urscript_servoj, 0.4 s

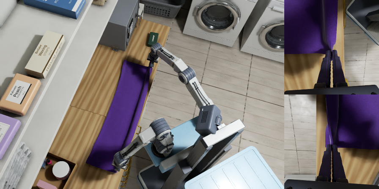R joints -11 54 49 0 71 56, 871 -73 907, 9 1 -100, 70 71 7, 2. L joints 90 7 131 4 39 42, 293 492 907, 5 5 -100, -70 -71 -7, 4. Torso joints 619. Camera -146 737 2822, 38 -29 -88, -48 -87 8
servoj([-0.1898, 0.9493, 0.8552, -0.0047, 1.2453, 0.9736]) # right
rq_move(248) # right
servoj([1.5657, 0.1157, 2.2903, 0.0724, 0.6857, 0.7416]) # left
rq_move(243) # left
set_torso([0.619])

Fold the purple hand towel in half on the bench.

servoj([-0.2285, 0.7657, 0.9962, 0.0096, 1.0214, 0.8888]) # right
servoj([1.4159, 0.0661, 2.0015, 0.0072, 0.9809, 0.9238]) # left
rq_move(246) # left
